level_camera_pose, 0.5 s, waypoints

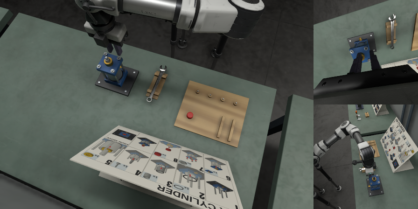R -170 563 392, 0 100 0, 93 0 -37, 23. Base. Camera 747, -5 94 33, 100 5 0
R457641348500600500593500463023 B500500500

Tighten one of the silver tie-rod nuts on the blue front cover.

R455640340500600500600500497020
